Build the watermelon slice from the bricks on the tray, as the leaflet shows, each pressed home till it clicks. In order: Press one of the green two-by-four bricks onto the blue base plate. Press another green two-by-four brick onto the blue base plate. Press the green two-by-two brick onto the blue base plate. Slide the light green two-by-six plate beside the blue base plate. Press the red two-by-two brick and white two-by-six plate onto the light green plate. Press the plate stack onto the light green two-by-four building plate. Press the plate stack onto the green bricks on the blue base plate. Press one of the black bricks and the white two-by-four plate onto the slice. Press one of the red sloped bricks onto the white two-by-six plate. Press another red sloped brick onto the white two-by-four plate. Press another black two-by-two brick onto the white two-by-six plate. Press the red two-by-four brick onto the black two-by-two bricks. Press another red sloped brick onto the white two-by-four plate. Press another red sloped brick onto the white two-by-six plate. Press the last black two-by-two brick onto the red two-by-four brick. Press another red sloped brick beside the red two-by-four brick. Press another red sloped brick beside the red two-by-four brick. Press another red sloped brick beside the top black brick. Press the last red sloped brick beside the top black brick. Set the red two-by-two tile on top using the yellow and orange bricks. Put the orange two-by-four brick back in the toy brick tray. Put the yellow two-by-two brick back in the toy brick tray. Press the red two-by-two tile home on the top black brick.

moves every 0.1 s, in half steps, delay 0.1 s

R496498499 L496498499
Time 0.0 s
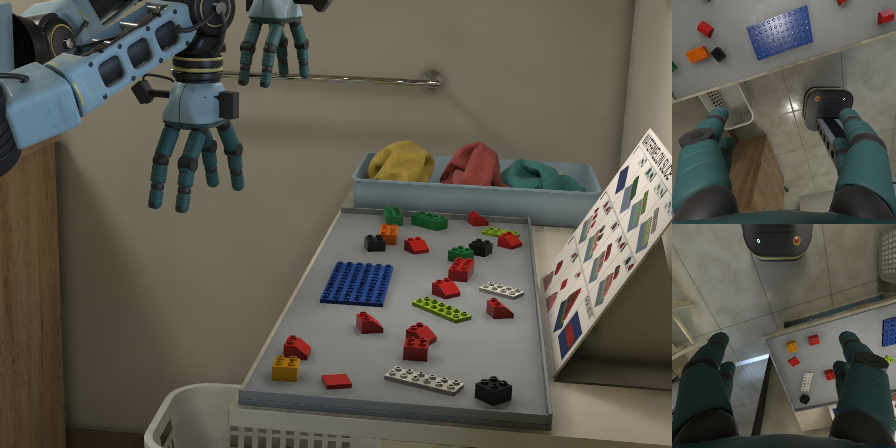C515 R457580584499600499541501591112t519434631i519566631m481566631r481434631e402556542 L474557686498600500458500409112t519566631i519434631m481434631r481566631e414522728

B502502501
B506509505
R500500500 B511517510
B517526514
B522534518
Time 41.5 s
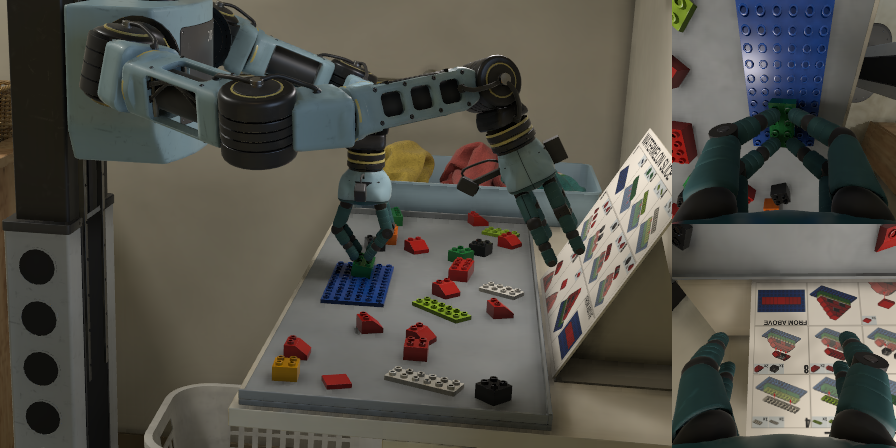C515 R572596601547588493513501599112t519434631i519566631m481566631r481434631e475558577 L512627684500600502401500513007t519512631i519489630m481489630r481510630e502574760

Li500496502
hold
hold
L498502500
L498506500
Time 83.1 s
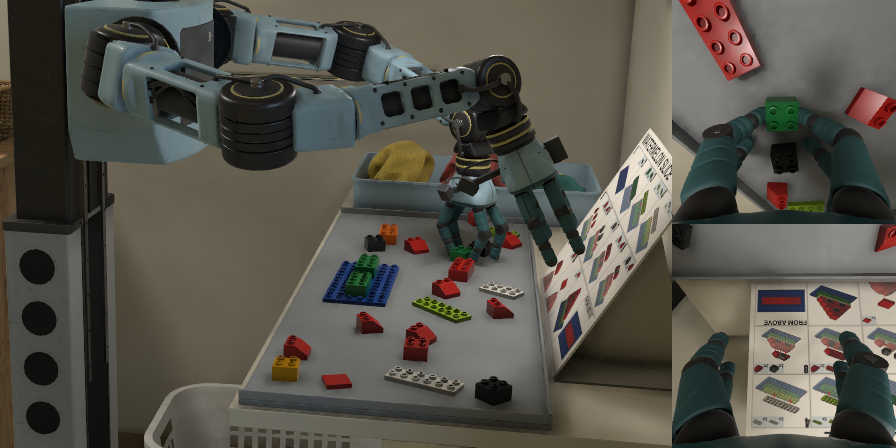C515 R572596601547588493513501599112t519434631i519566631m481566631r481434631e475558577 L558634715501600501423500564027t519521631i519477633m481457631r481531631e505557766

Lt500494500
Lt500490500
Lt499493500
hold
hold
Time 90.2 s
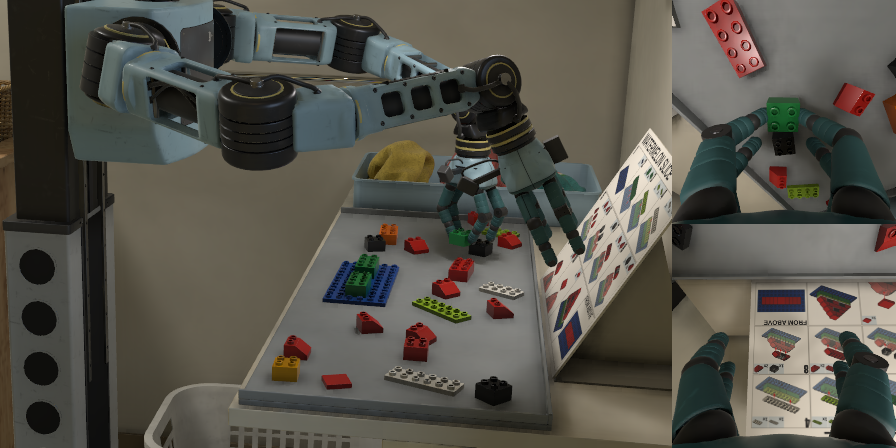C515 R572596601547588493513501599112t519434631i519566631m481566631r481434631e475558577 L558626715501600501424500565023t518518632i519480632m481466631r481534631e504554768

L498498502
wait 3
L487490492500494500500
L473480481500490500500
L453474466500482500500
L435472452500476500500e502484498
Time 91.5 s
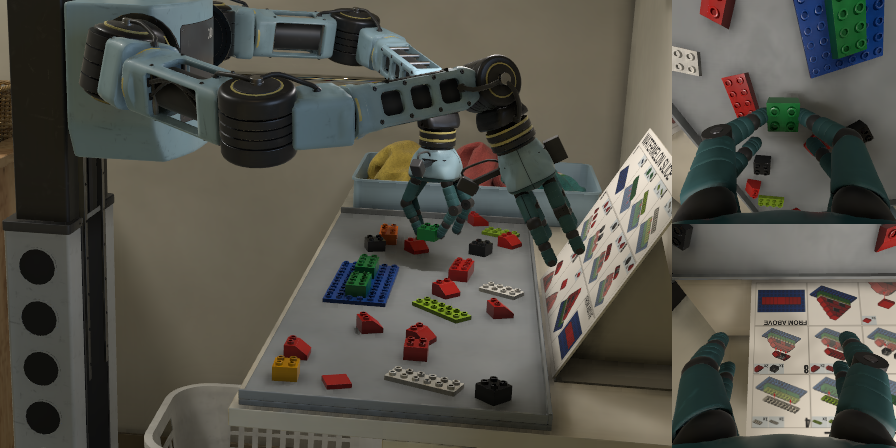C515 R572596601547588493513501599112t519434631i519566631m481566631r481434631e475558577 L540621701501600501410501545023t518518632i519480632m481466631r481534631e504551768

L415498435498470500500e512496470
L416500432498470500500
L417504434498470502500
L419508434498472502500
L423516440498476502500
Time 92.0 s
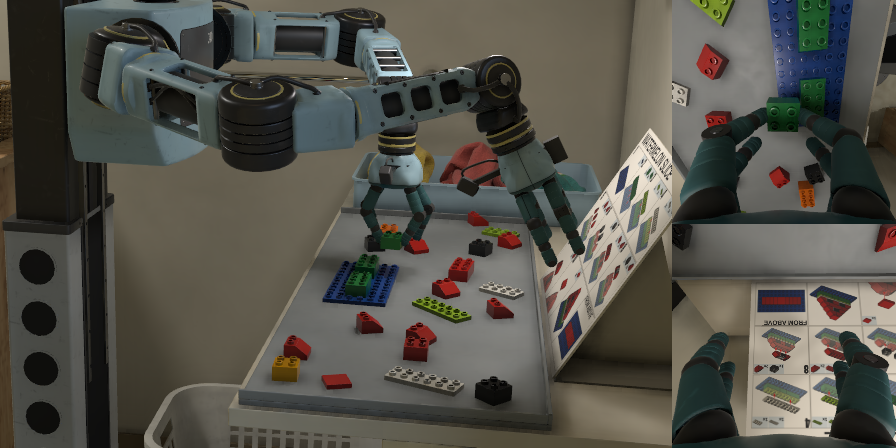C515 R572596601547588493513501599112t519434631i519566631m481566631r481434631e475559577 L523621687501600501403501524023t518518632i519480632m481466631r481534631e507551761

L439526454498484500500
L458532469
L476524485
L489514495
hold
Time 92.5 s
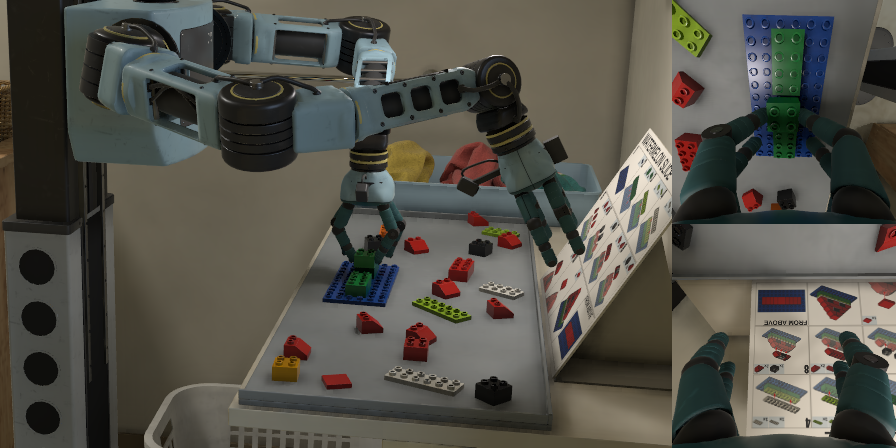C515 R572596601547588493513501599112t519434631i519566631m481566631r481434631e475559577 L513626679501600500401501515023t518518632i519480632m481466631r481534631e509554753

hold
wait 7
L499500504
L497500506502500502500
L497502506
L497504504
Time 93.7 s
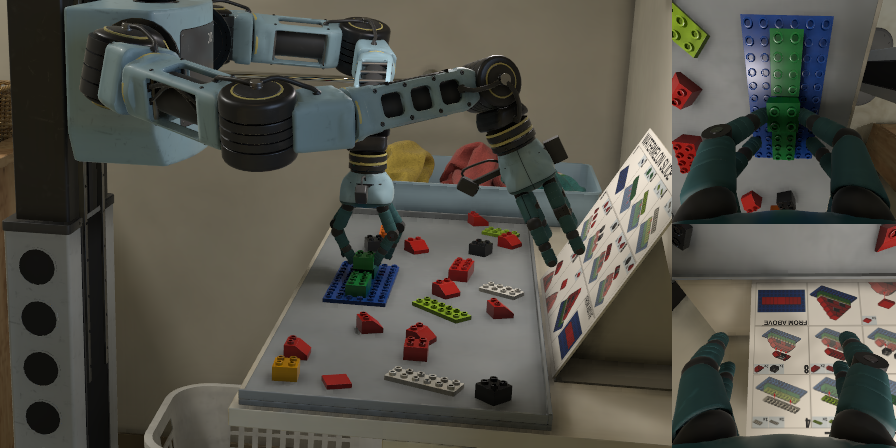C515 R572596601547588493513501599112t519434631i519566631m481566631r481434631e475559577 L513626679501600500401501515023t518518632i519480632m481466631r481534631e509554753

L498506502
hold
L498504500
hold
hold
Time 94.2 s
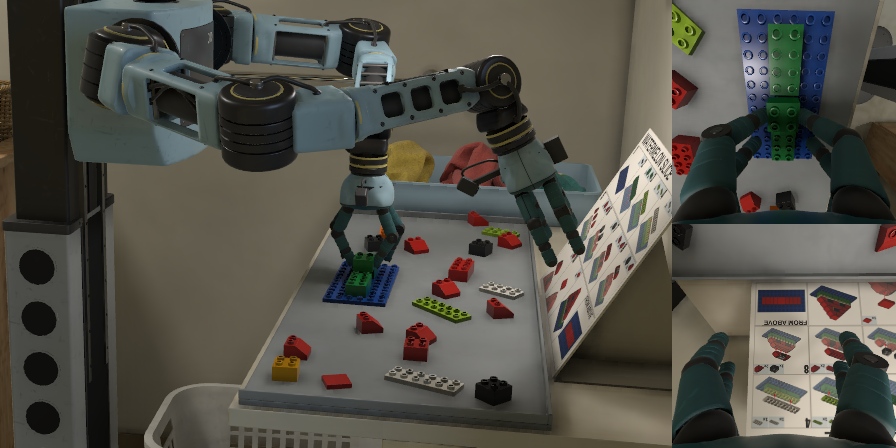C515 R572596601547588493513501599112t519434631i519566631m481566631r481434631e475559577 L513627679500600501401500515023t518518632i519480632m481466631r481534631e509554753

hold
L498498502
hold
hold
L498500500498502500500
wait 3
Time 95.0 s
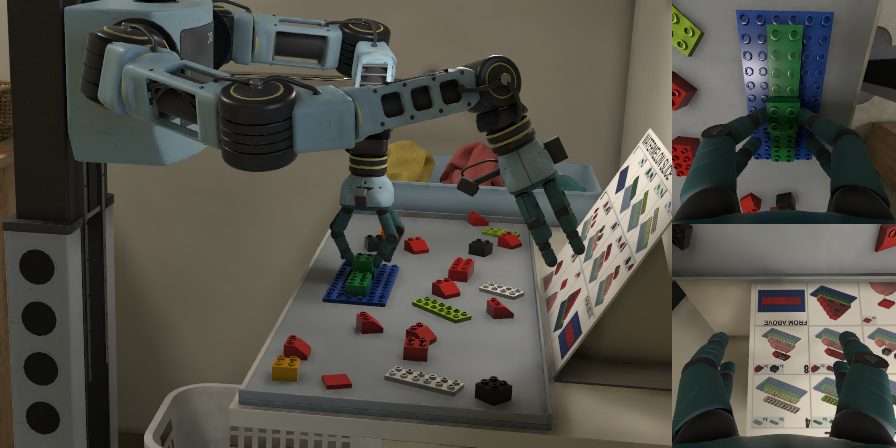C515 R572596601547588493513501599112t519434631i519566631m481566631r481434631e475559577 L513628679500600500401500516023t518518632i519480632m481466631r481534631e509555753

L496500503
L496502503
hold
L498504502
hold
L498504500
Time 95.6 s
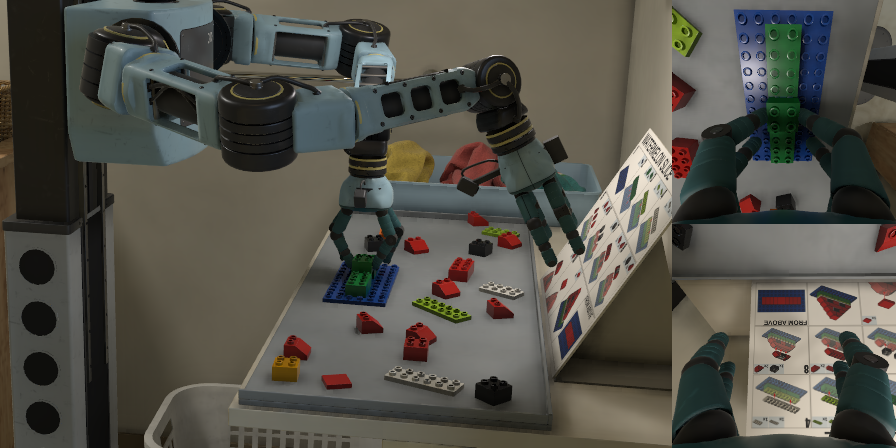C515 R572596601547588493513501599112t519434631i519566631m481566631r481434631e475559577 L512628679500600500401500516023t518518632i519480632m481466631r481534631e508555753

hold
hold
L498500502
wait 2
L498502502
L500506502498498498500
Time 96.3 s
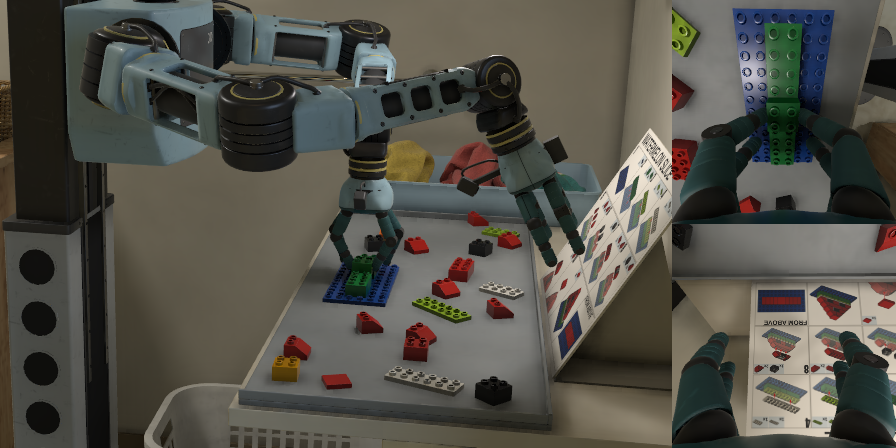C515 R572596601547588493513501599112t519434631i519566631m481566631r481434631e475559577 L512629679500600500401500516023t518518632i519480632m481466631r481534631e508555753

L500508502
L500510502
L498510500500500500500
L498508500
L498508500
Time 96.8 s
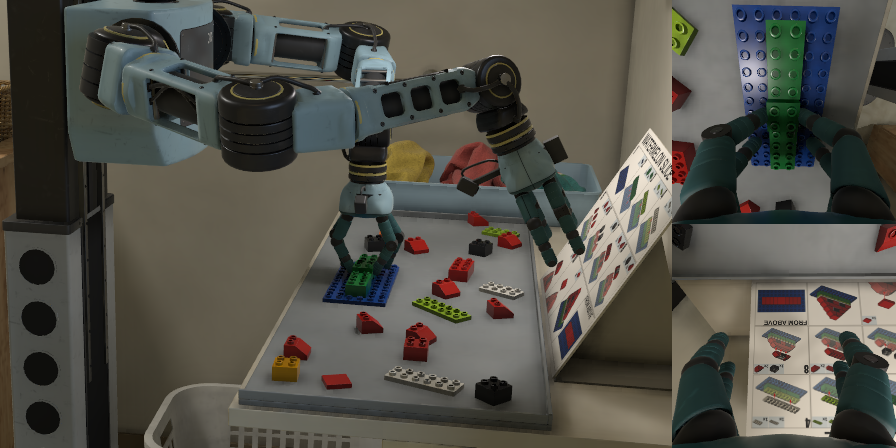C515 R572596601547588493513501599112t519434631i519566631m481566631r481434631e475559577 L513631679500600500401500515023t518518632i519480632m481466631r481534631e508556753

L498506502
L498506502
L498506502
L498508502
L498512502
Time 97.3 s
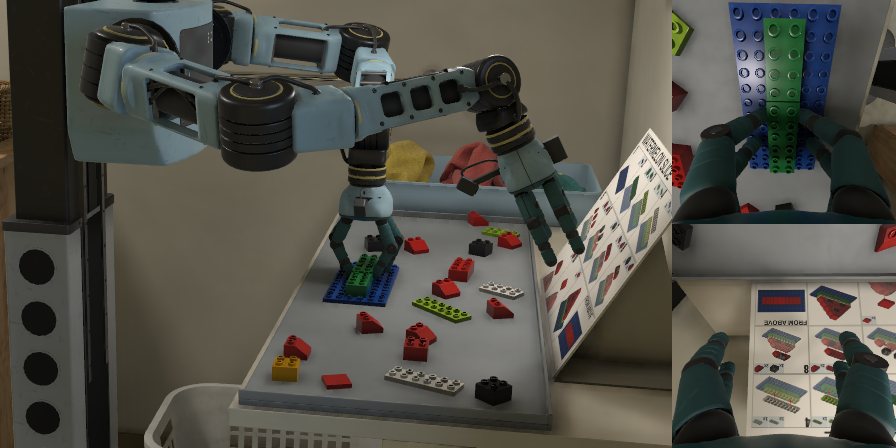C515 R572596601548588493513501599112t519434631i519566631m481566631r481434631e475559577 L512632679500600500401500515024t518519632i519479632m481466631r481534631e508557753

L498512502
L498514502
hold
hold
hold
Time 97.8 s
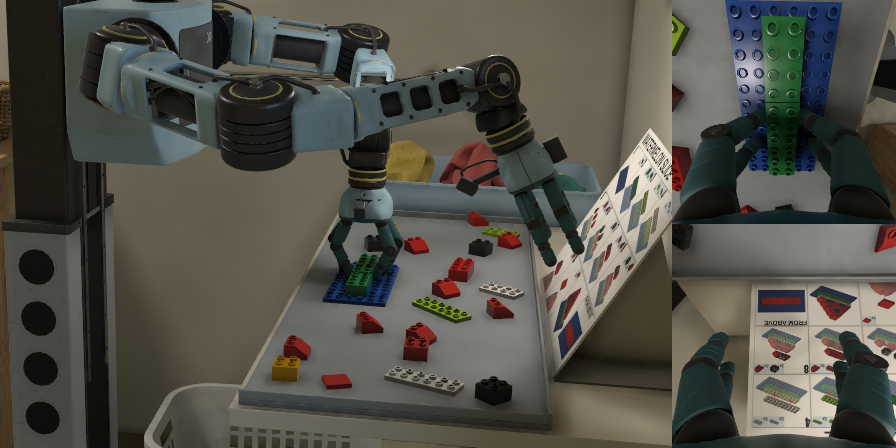C515 R572596601548588493513501599112t519434631i519566631m481566631r481434631e475559577 L512633679500600500401500516022t518518631i519480632m481466631r481535630e508557753

hold
Lr500499501
hold
hold
L500506502t500505500i500498500
L500502502t500506500i500497500r500500501
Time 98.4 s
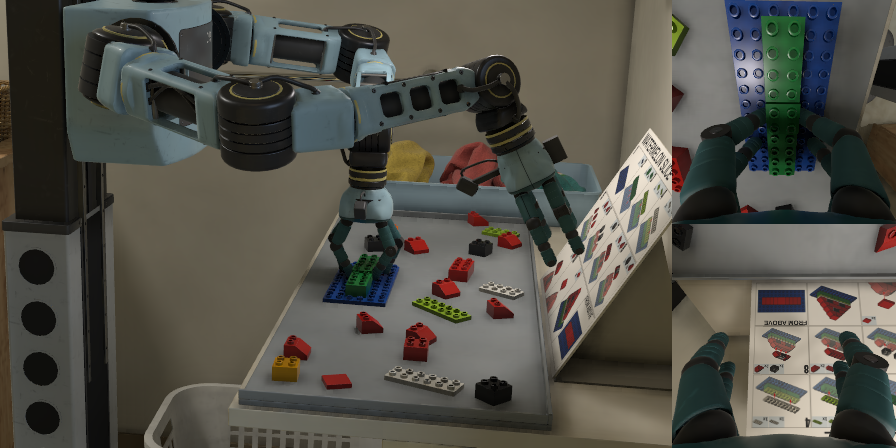C515 R572596601548588493513501599112t519434631i519566631m481566631r481434631e475559577 L512633679499600500401499516022t518518631i519480631m481467631r481535631e508557753

L500500502t500512500i500490500m500494500r500507500
L500500500t500510500i500490500m500496500r500506500
L498500500t500506500m500499500r500504500
L498498500m500502500r500498500
L498492500i500499500m500504500r500496500
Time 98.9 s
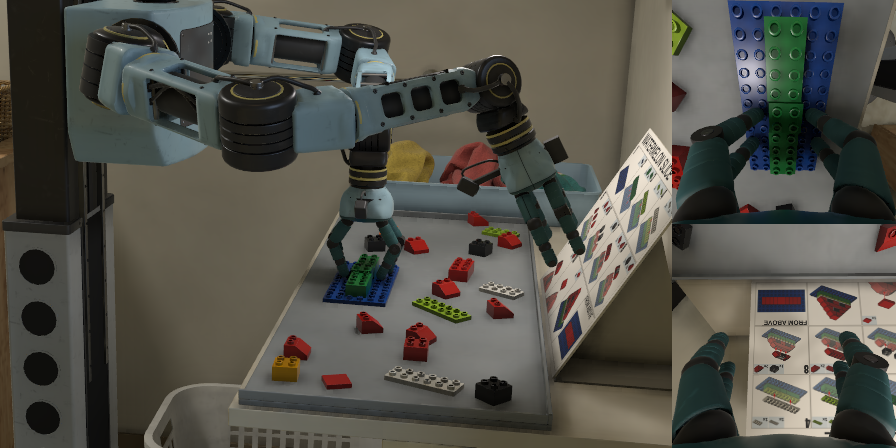C515 R572596601547588493513501599112t519434631i519566631m481566631r481434631e475559577 L513632679500600500401500515044t518530631i519470631m481464631r481539631e508557753

L498484500500500500500m500506500r500494500
L498474500506500499500r500492500
L500466500512500498500
L500466500514502498500
L500472500512502498500
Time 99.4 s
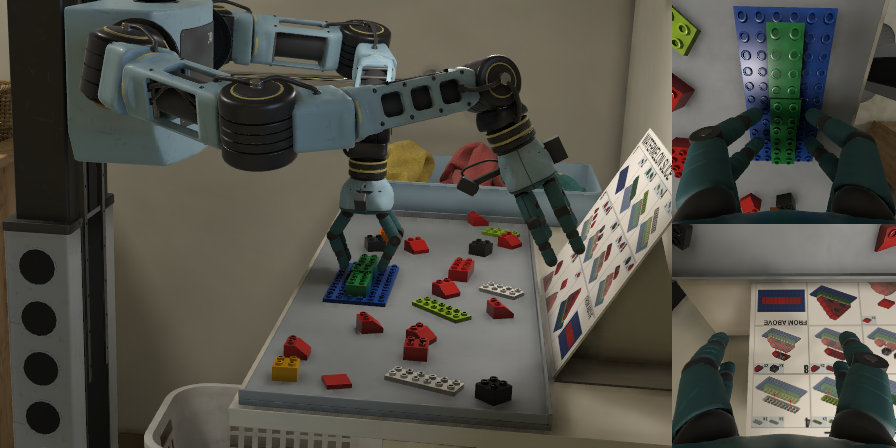C515 R572596601547588493513501599112t519434631i519566631m481566631r481434631e475559577 L513628679501600504401500515044t518530631i519470631m481469631r481531631e509555752

L500482500508500499500
hold
L498496502502500500500
hold
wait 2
Lt500488500i500512500m500512500r500488500
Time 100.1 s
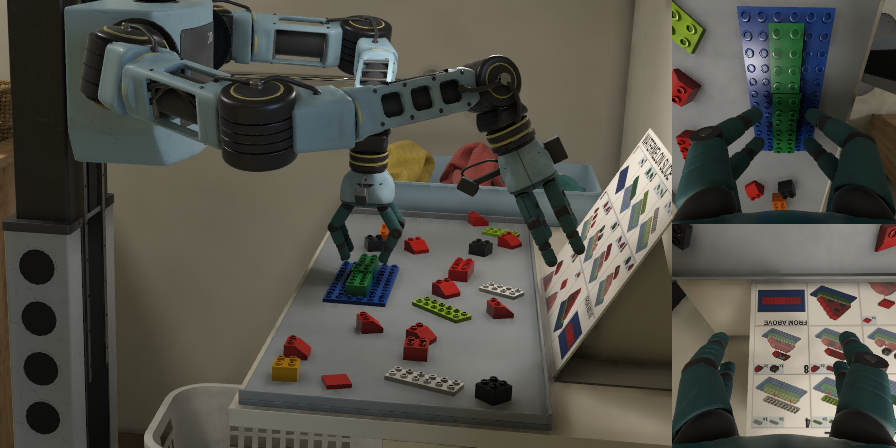C515 R572596601547588493513501599112t519434631i519566631m481566631r481434631e475559577 L513625679501600508401500516044t518530631i519470631m481470631r481530631e509553749

hold
Lt500488500i500512500m500512500r500488500
Lt500489500i500512500m500512500r500488500
Lt500493498i500511497m500511497r500489497
Lt500496500i500504500m500504500r500496500
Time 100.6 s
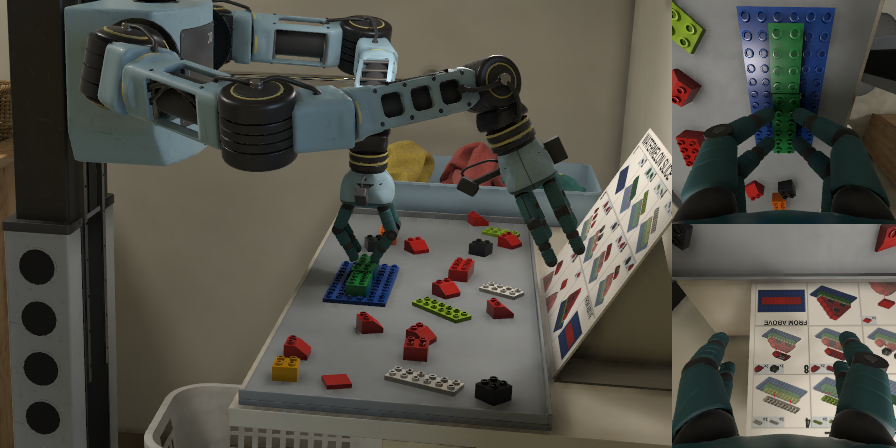C515 R572596601547588493513501599112t519434631i519566631m481566631r481434631e475559577 L513625679501600509401500516015t518515631i519484631m481484631r481516631e509553749

Lt500494498i500510497m500509497r500491497
Lt500485494i500521490m500521490r500479490
Lt500497499i500505498m500505498r500495498
Lt500492496i500513493m500514493r500486493
Lt500504502i500494503m500495503r500505503
L498500500r500505503
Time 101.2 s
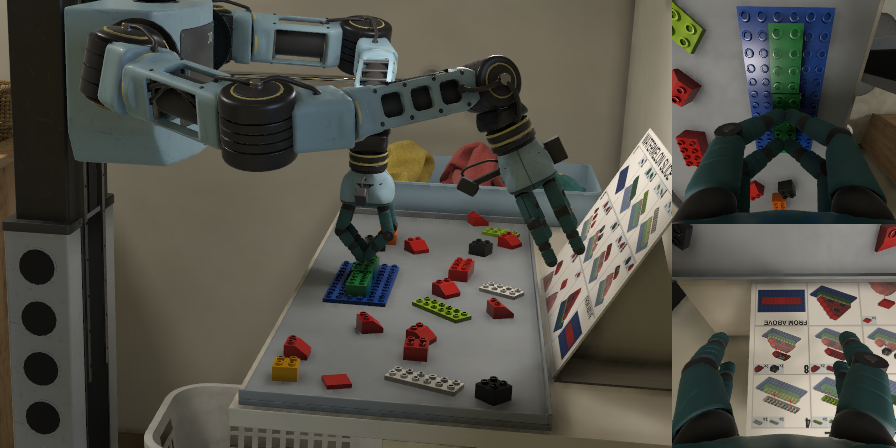C515 R572596601547588493513501599112t519434631i519566631m481566631r481434631e475559577 L513625679501600508401500516000t518507629i519495628m481494628r481506628e509553749

L498502500
hold
L498504502
L498506502
L498510502
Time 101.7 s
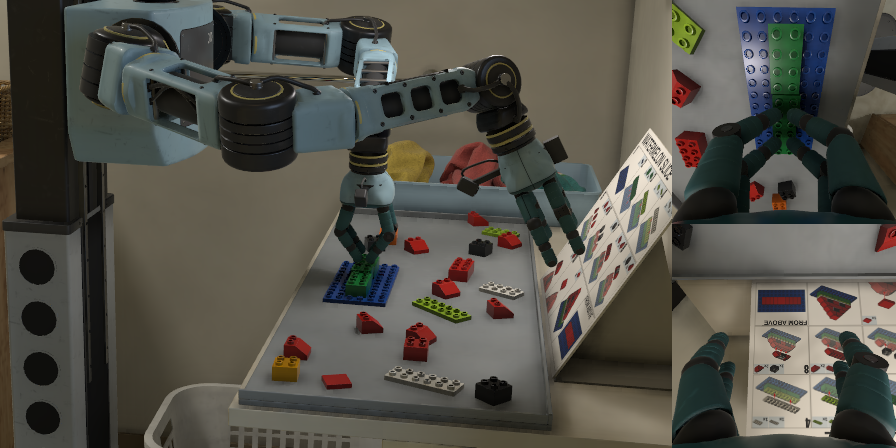C515 R572596601547588493513501599112t519434631i519566631m481566631r481434631e475559577 L513626679501600509401500516005t518511631i519490631m481490631r481511631e509553749

L498510500
L498510500
L500512502
L500514502
L500514502
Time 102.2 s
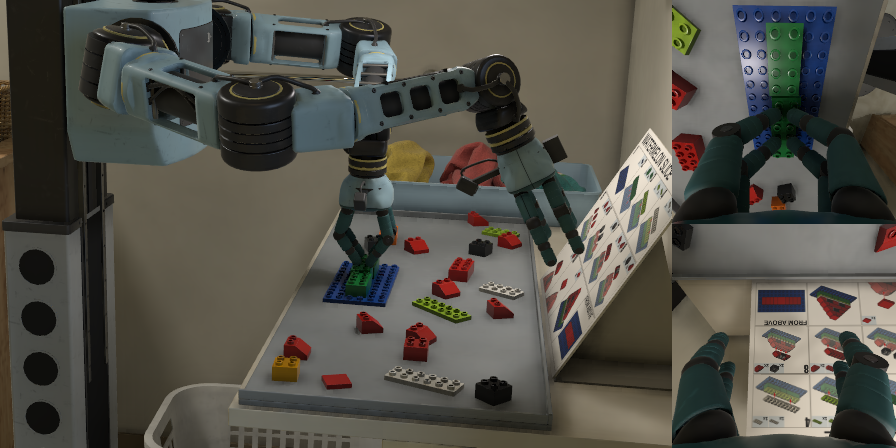C515 R572596601548588493513501599112t519434631i519566631m481566631r481434631e475559577 L513627679501600508401500516005t518511630i519489631m481489631r481511631e509554748

L500514502
L498516502
L496516503
L498518502t500501501
L500520502
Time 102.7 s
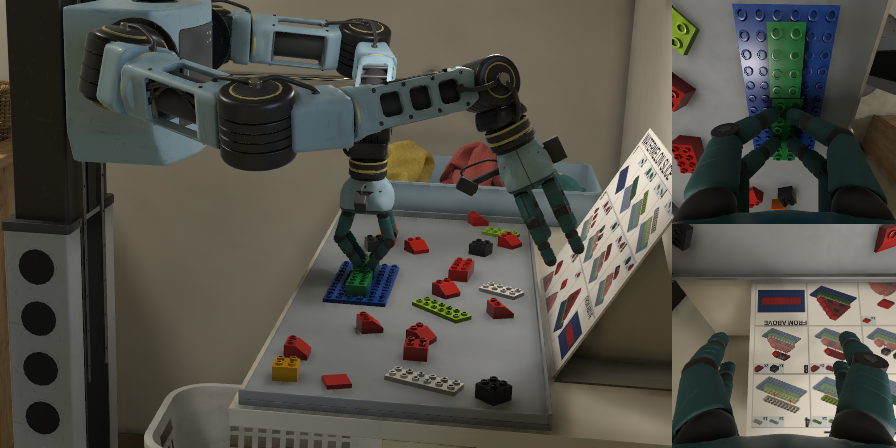C515 R572596601548588493513501599112t519434631i519566631m481566631r481434631e475559577 L513628679501600508401500516006t518510630i519488631m481489631r481511631e509555748

hold
Lt500502501i500502499m500502499r500498499
Lt500499500i500507497m500507497r500493497
Lt501496499i500512495m500512495r500488495
Lt501494498i500516493m500516493r500483493
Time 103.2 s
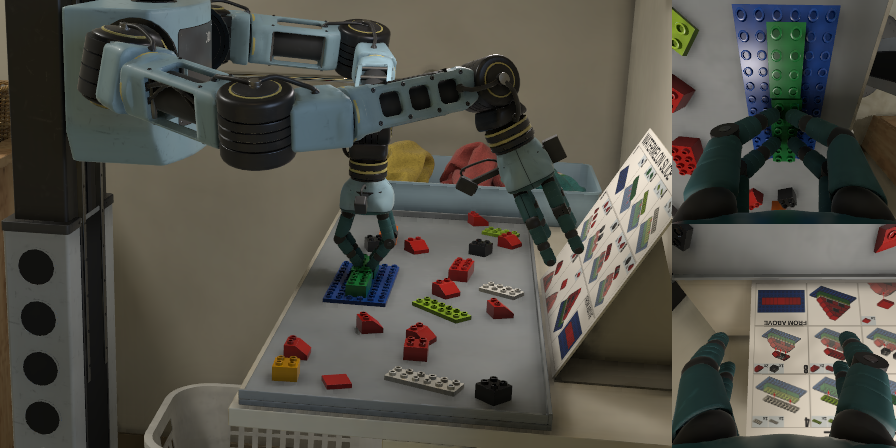C515 R572596601548588493513501599112t519434631i519566631m481566631r481434631e476559577 L513629679501600507401500516005t518509629i519488631m481489631r481512631e509555748

Lt500493497i500518492m500517492r500481491
Lt500496499i500514494m500515493r500483493
Lt500499500i500510496m500508496r500491496
L495516505t500499500i500507498m500506497r500492497
L495514505t500500501i500505499m500504498r500494498
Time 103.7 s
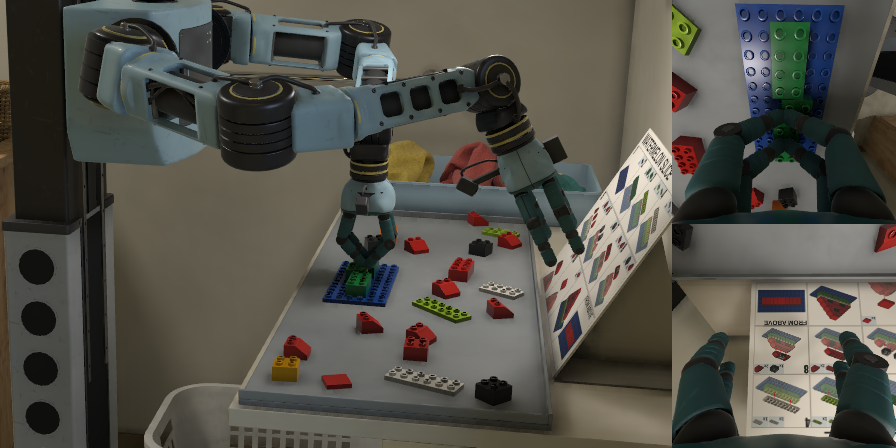C515 R572596601548588493513501599112t519434631i519566631m481566631r481434631e475559577 L514629678501600508401500516000t518505628i519495628m481496628r481506628e509555748

L494508503t500506504i500494504m500493503r500505503
L496502503i500495503
L496494503
L494488503
L496484503
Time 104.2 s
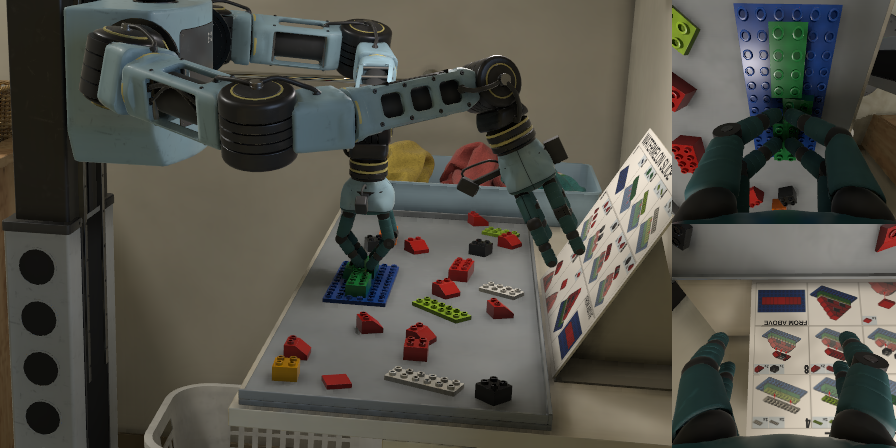C515 R572597601547588493513501599112t519434631i519566631m481566631r481434631e475559577 L513628678501600508401500516003t518509630i519490631m481490631r481509630e509554748

L498480502
L498482502
hold
L498496502
hold
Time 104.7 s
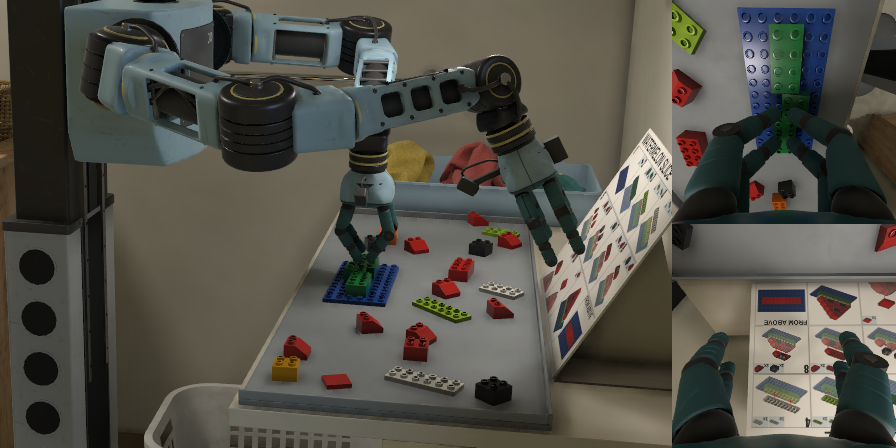C515 R572596601547588493513501599112t519434631i519566631m481566631r481434631e475559577 L513625679501600508401500516006t518511632i519489631m481489631r481511631e509553749

hold
L498498502t500511500i500489500m500489500r500512500
L498494500t500519500i500481500m500481500r500520500
Lr500518500
hold
hold
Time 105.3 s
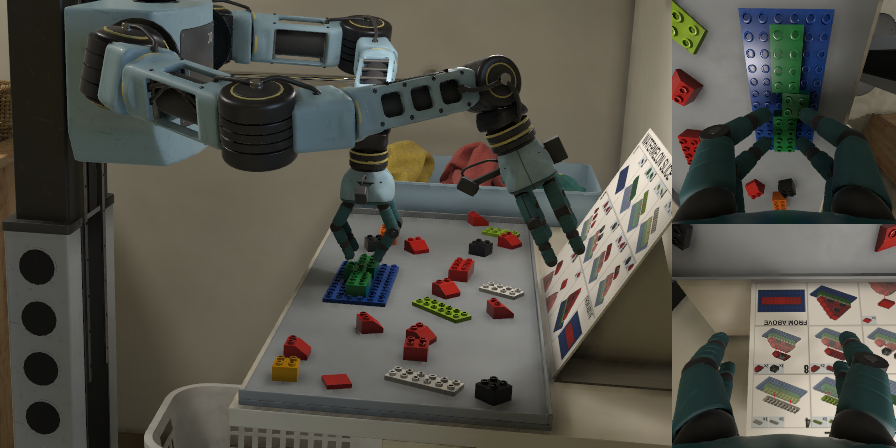C515 R572596601547588493513501599112t519434631i519566631m481566631r481434631e475559577 L513624679501600508401500516035t518526632i519476632m481475631r481525631e509553749

L498500502
hold
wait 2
L496498501506500501500
L496496501512502502500
L496496499523502505500
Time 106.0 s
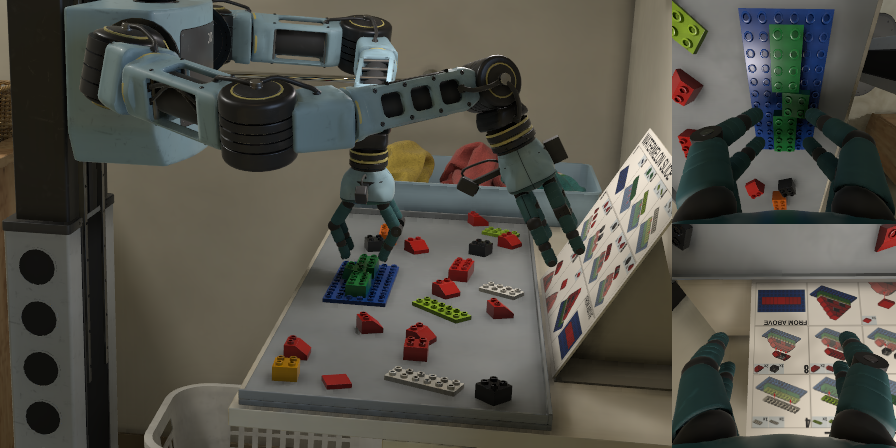C515 R572596601547588493513501599112t519434631i519566631m481566631r481434631e475559577 L513624679501600509401499516044t518530632i519470631m481470631r481530631e509553748

L494494497529502506500
L493494495535502507500
L491492495538504509500
L491492495540504509500
L492492497538504509500
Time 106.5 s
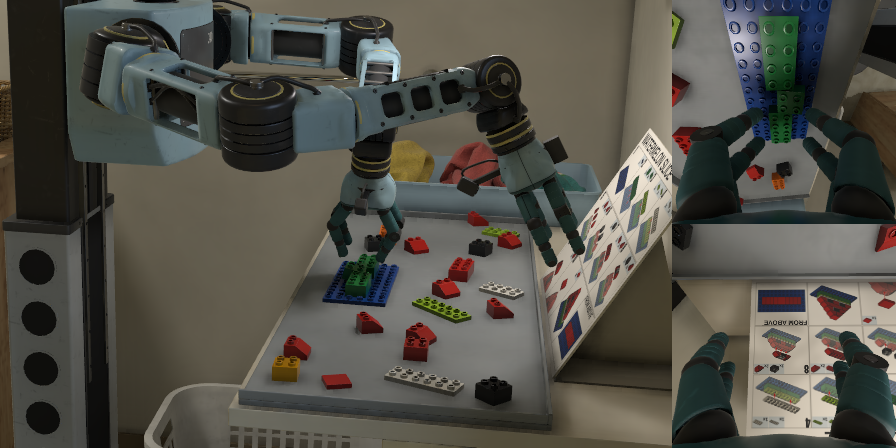C515 R572596601547588493513501599112t519434631i519566631m481566631r481434631e475559577 L512623678496595530402491517044t518530632i519470631m481470631r481530631e510552736

L492494497531502506500
L494494499525502505500
hold
hold
L496498503
